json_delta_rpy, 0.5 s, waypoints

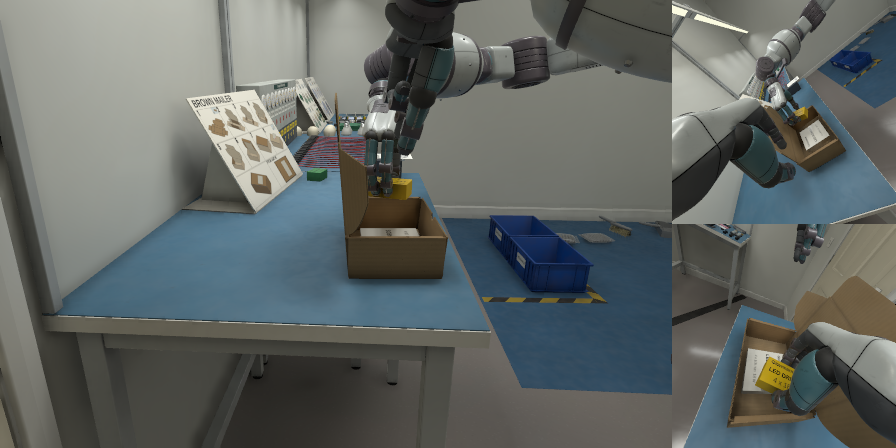R 827 -52 118, -8 3 -100, 33 95 0, 42, tips 22 28 153, 30 90 154, 6 91 154. L 823 238 255, 14 -19 -97, -7 98 -21, 16, tips 22 -33 153, 23 -84 155, 8 -54 93. Base. Camera 870 829 332, 6 -94 -32, -100 -7 0

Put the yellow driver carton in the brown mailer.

{"right": {"position": {"x": -13.5, "y": 91.7, "z": 0.7}, "rotation": {"roll": 0.3, "pitch": 0.4, "yaw": 22.6}, "grip": 0.23, "thumb": {"thumb_x": 2.1, "thumb_y": 26.1, "thumb_z": -6.4}, "index": {"index_x": -0.2, "index_y": -17.6, "index_z": -4.0}, "middle": {"middle_x": 0.1, "middle_y": -9.1, "middle_z": -2.3}}, "left": {"position": {"x": 0.0, "y": 0.0, "z": 0.5}, "rotation": {"roll": 0.0, "pitch": -0.1, "yaw": 0.0}, "grip": 0.14, "thumb": {"thumb_x": 0.1, "thumb_y": 0.3, "thumb_z": 0.1}, "index": {"index_x": 0.4, "index_y": -0.5, "index_z": 0.4}, "middle": {"middle_x": -0.1, "middle_y": -0.2, "middle_z": 0.2}}, "base": {"forward": 0.1, "left": 0.0, "turn_left": 0.0}}
